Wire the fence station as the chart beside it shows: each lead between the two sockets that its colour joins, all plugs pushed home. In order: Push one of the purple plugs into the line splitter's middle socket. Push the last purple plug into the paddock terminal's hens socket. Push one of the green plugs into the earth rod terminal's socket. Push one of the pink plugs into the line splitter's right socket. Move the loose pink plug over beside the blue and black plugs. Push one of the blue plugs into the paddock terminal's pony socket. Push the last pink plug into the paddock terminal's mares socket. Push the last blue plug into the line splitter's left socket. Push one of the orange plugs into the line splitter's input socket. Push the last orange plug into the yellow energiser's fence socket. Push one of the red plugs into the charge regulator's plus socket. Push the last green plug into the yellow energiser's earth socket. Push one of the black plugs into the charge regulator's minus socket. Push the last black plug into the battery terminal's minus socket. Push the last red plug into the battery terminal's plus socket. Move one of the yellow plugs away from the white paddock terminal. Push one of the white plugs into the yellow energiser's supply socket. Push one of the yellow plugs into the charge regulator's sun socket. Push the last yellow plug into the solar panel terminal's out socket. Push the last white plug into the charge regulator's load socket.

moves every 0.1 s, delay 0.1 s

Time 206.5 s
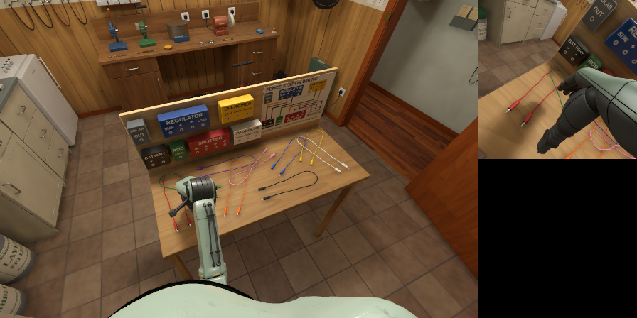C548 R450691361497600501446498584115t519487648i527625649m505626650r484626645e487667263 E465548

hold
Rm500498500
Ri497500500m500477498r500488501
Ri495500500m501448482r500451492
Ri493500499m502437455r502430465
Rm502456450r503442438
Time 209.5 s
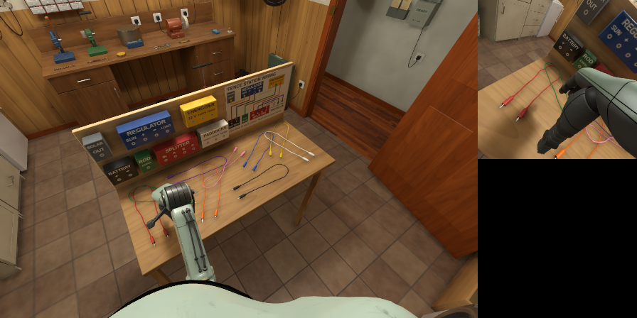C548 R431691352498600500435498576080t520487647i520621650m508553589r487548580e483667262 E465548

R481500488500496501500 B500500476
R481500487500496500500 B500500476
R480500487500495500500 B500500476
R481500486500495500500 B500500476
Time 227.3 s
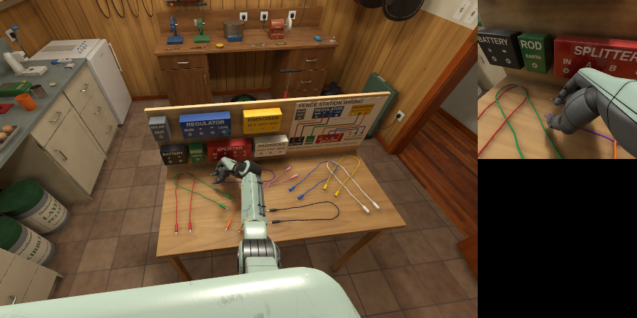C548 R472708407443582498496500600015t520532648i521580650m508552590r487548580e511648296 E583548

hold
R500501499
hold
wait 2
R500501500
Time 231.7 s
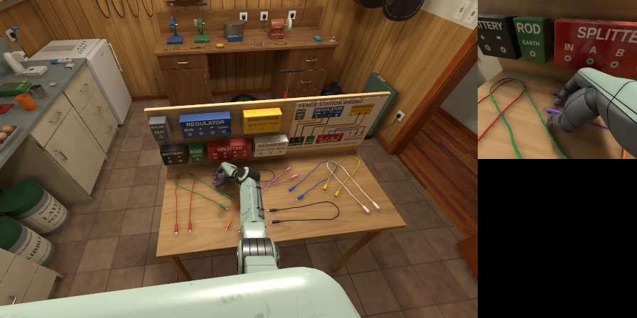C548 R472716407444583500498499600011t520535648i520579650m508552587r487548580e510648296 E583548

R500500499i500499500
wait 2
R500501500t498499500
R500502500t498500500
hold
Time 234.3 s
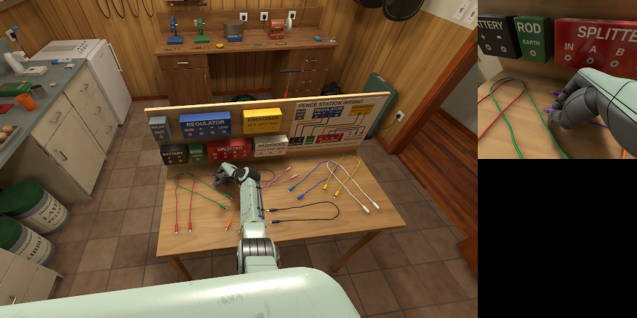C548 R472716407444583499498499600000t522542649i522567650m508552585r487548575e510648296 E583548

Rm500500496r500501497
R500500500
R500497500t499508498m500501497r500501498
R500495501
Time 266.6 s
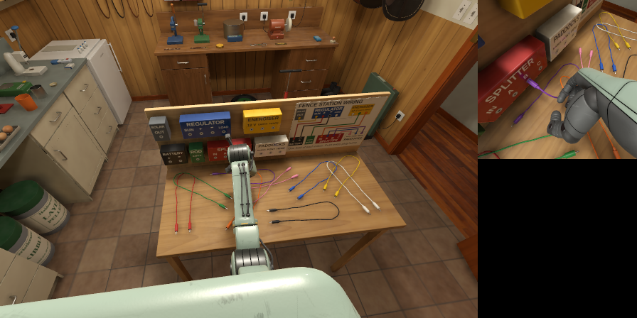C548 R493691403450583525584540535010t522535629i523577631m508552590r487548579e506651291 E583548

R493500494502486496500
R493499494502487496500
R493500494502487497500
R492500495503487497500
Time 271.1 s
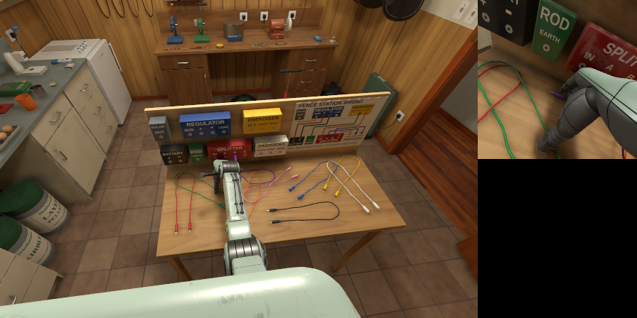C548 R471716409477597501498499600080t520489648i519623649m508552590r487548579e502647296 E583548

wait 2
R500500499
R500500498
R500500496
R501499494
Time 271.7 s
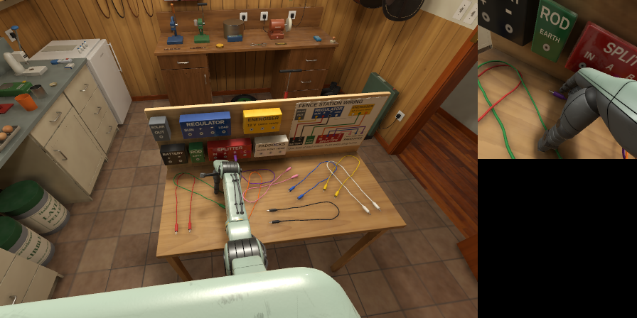C548 R471716408477597501498498600080t520489648i519623649m508552590r487548579e502648296 E583548

R501500492
R501499491
R501500490
R501500490
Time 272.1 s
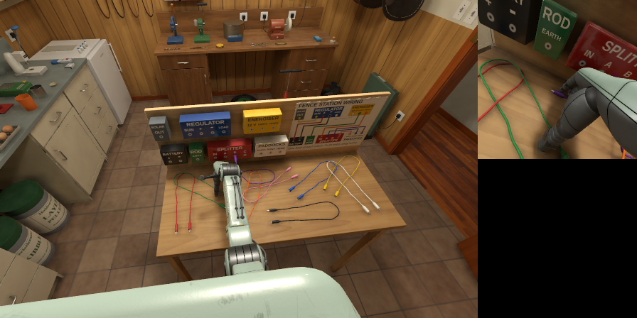C548 R472716405477597501498498600080t520489648i519624649m508552590r487548579e502650292 E583548

R501500490
R502500490
R502500490
R501501489
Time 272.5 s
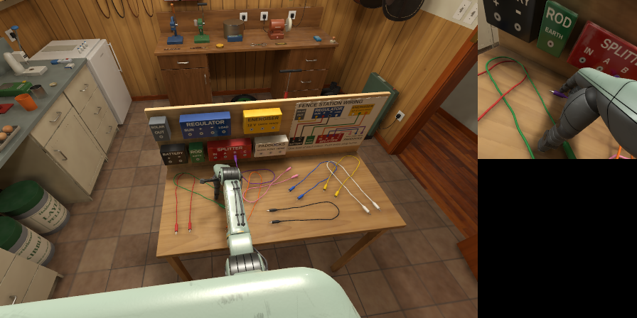C548 R472716401477597501498498600080t520489648i519624649m508552590r487548579e503653287 E583548

R501500491
R501500492
R501500494
R500500495
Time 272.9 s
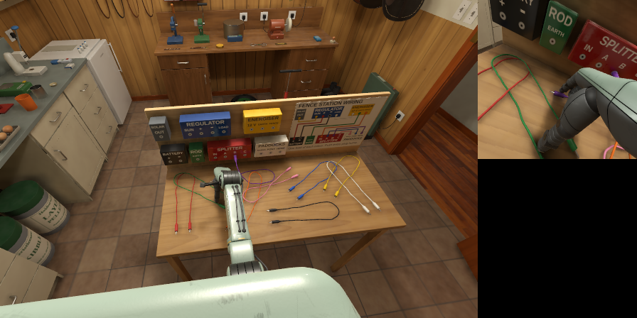C548 R473716397477597501498498600080t520489648i519624649m508552590r487548579e504656283 E583548

R500500496
hold
R500500499
hold
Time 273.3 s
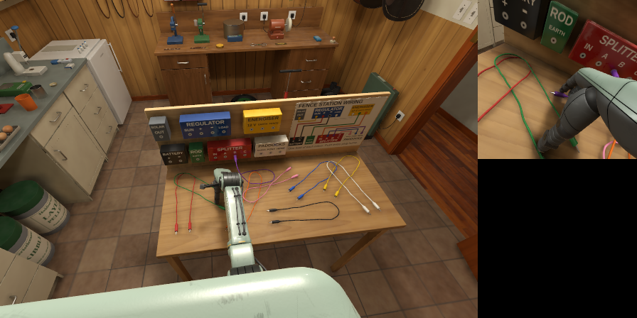C548 R473716395477597501498498600080t520489648i519624649m508552590r487548579e504657282 E583548

hold
hold
hold
hold
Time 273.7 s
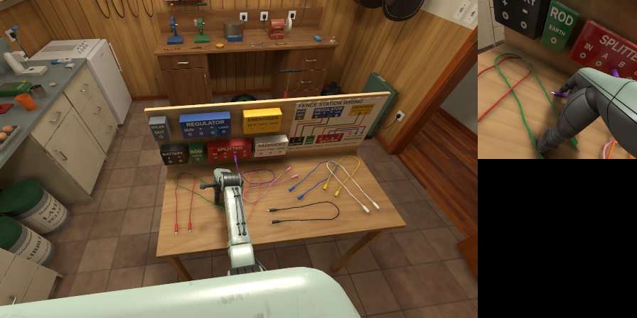C548 R473716395477597501498498600080t520489648i519624649m508552590r487548579e504657281 E583548

R501500501
hold
R502500503
R504500504
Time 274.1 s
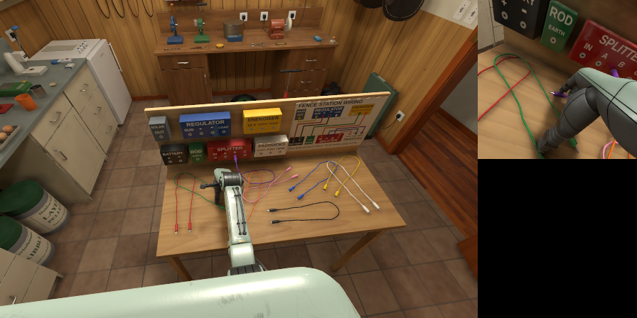C548 R473716395477597501498498600080t520489648i519624649m508552590r487548579e504657282 E583548

R506499503
R508500502
R508499499
R507499495
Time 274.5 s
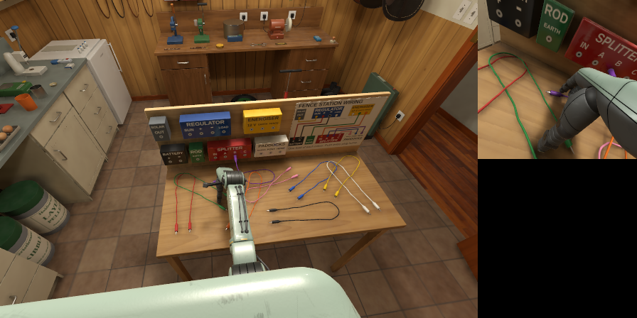C548 R476716397477597501498498600080t520489648i519624649m508552590r487548579e505656283 E583548

R504500492
R502500490
R501499490
R501500490
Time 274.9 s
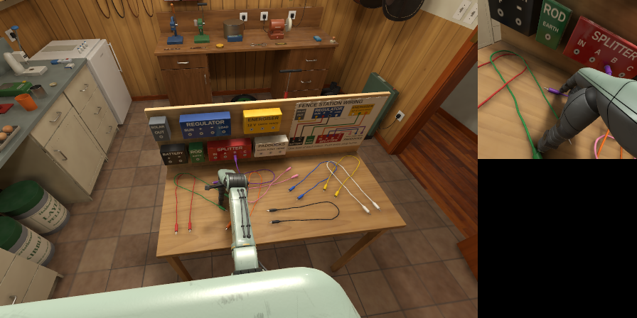C548 R477716393477597501498498600080t520489648i519624649m508552590r487548579e505658280 E583548

R501501491
R500500492
R500500493
R500500495
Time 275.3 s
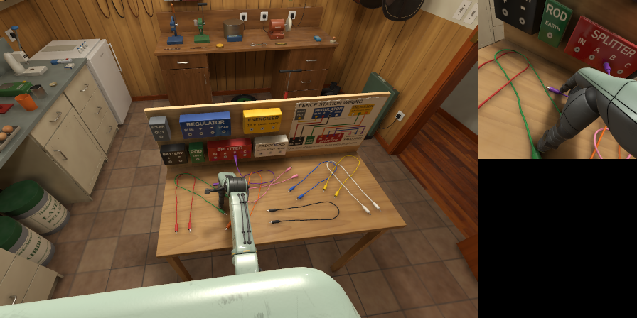C548 R478716389477597501498498600080t520489648i519624649m508552590r487548579e506660276 E583548

R500500497
R500500498
hold
Ri501499500
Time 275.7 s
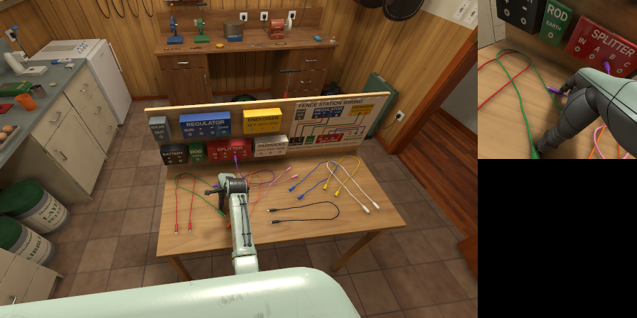C548 R478716388477597501498498600080t520489648i519624649m508552590r487548579e506661274 E583548

hold
hold
R500500500i500501500
hold
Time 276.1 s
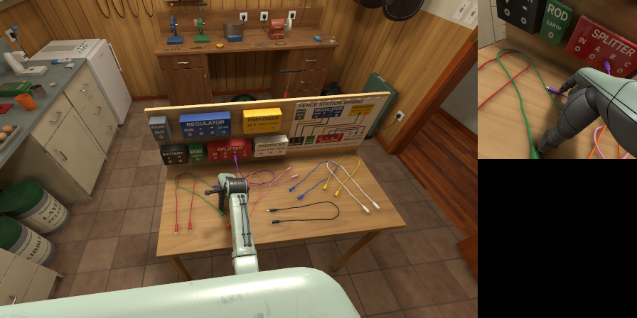C548 R478716388477597501498498600079t520489648i520623649m508552590r487548579e506661274 E583548

hold
hold
hold
R500497500
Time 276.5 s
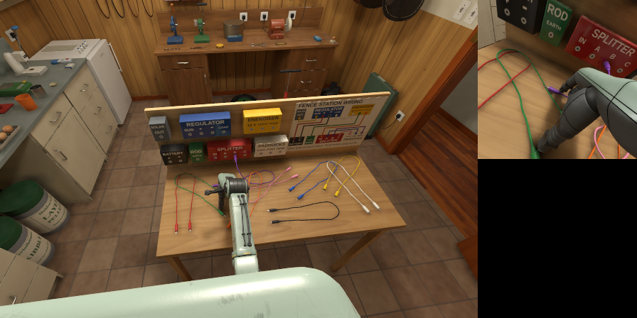C548 R478716388477597501498498600080t520489648i520624649m508552590r487548579e506661274 E583548

R500492501
R500484501
R500480501
R500486501
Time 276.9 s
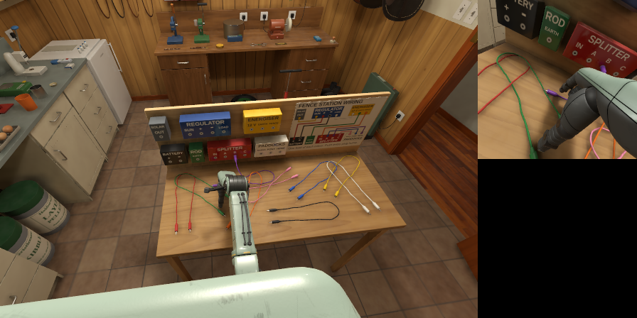C548 R478711388477597501498498600080t520489648i520624649m508552590r487548579e506660274 E583548

hold
hold
hold
R501484500499501498500t500506501i500498501
R501468500499502495500t500510501i500495501
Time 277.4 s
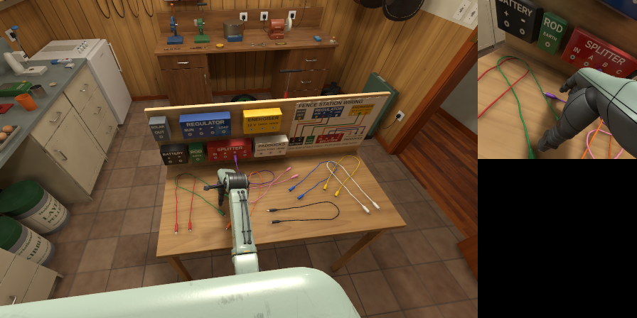C548 R478709389477597501498498600080t520489648i520624649m508552590r487548579e506660275 E583548

R501464500498504491500t499512500i499492501
R501469500497505487500t499511500i499492500
R501475500496506486500t500510500i500495499
R501480500496506486500t500509499i500497498
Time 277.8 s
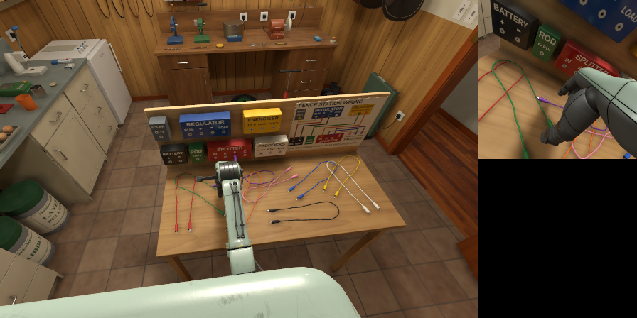C548 R479695389489599499503501600061t519503649i519613652m508552590r487548579e503658279 E583548

R501485499496506485500t500510493i500496499
R502487499496506485500t501511485i500493500
R502488499497506485500t502509483i500490495
R502489499497506485500t502505488i501489489
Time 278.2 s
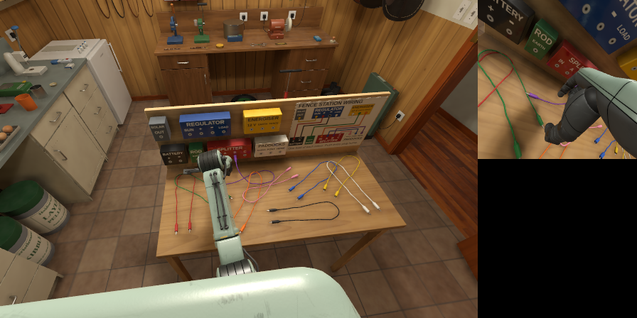C548 R481688388510599493513505599043t520517642i519606650m508552590r487548579e497654285 E583548

R501491499496507486500t501505494i501491485
R501492499496506486500t501508498i502492486
R502493499497506485500t500510499i502492492
R502494499497506485500t500508499i501491496
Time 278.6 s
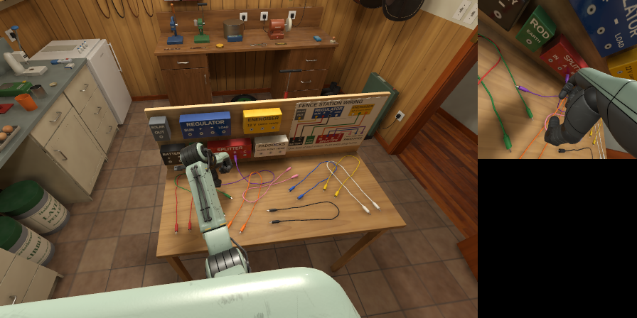C548 R483684387530595486524507597027t522525629i521591634m508552590r487548579e490650290 E583548

R502495499497506486500t500504500i501491499
R502496499497506486500i501495500
R502497499497506486500t500499500i500496500
R502497499496506486500t500500499
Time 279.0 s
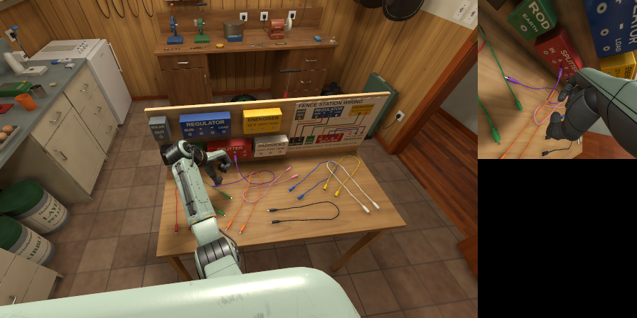C548 R485682386547585478535505594014t522533629i523581631m508552590r487548579e484645295 E583548

R502497498496506486500t500502500i500498500
R503498499497506486500t501502499i501497499m500500499
R503499498498506487500t501500500i500499500m500501500
R502499498498505488500t500500499i500499500
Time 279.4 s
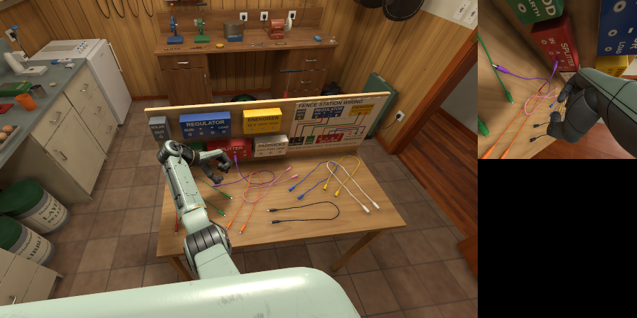C548 R487680385562572468545502589012t522534629i523578630m508552589r487548579e478637300 E583548

R502499499498504491500t500500501i500501500m500500501
R502499499498503493500
R502499499499502495500
R501500499499501497500
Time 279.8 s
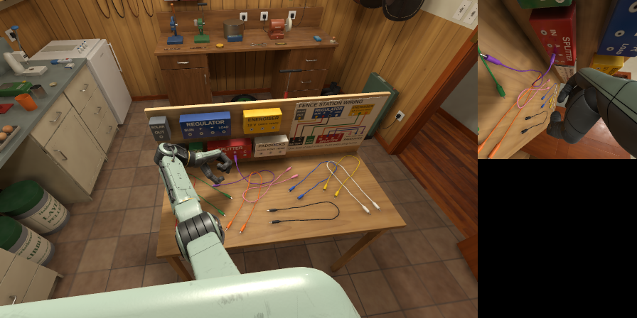C548 R489679384569561461550498586012t523534629i524578630m508553590r487548579e474630305 E583548

hold
R500500500
hold
hold
R500500500
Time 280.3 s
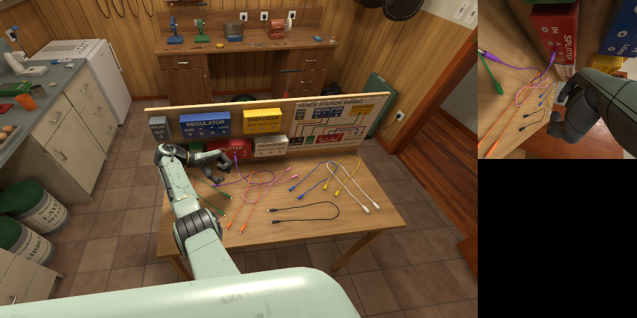C548 R489679384570559460551497586012t523534629i524578630m508552590r487548579e473629306 E583548

R500503500e500505499
R500510500e500511499
R500517500e500518499
R500522500e500521500
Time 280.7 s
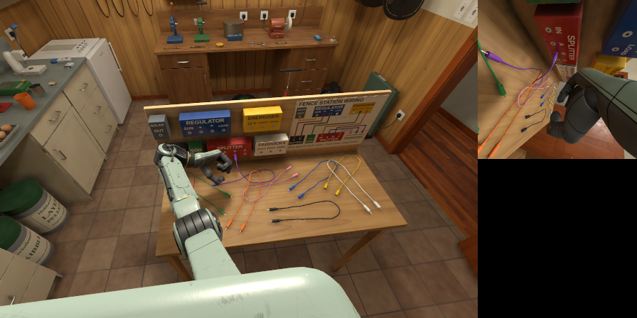C548 R489679384570559460551497586012t523534629i524578630m508552590r487548579e473628306 E583548

R500526500e500521500
R500525500e500520500
R500523500e500520500
R500521500e500521500
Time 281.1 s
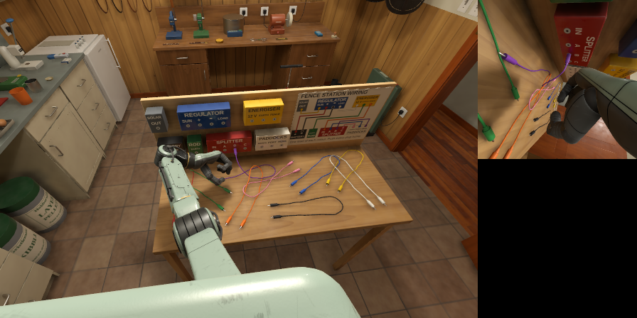C548 R489681384570559460551497586012t523534629i524578630m508552590r487548579e473627306 E583548

R500521499e500522499
R500520499e500522499
R500520500e500521499
R500521500e500521500
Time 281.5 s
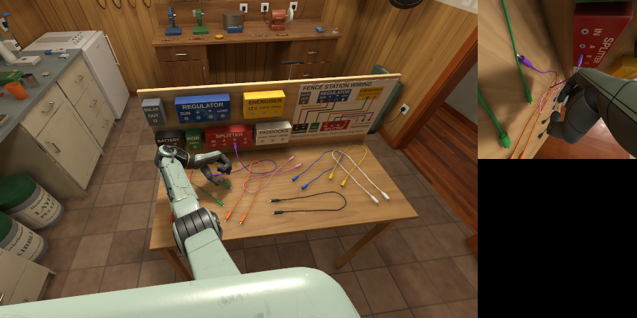C548 R489681384570559460551497586012t523534629i524578630m508552590r487548579e473627306 E583548

R500521500e500521500
R500517500e500522499
R500511500e501520499
hold
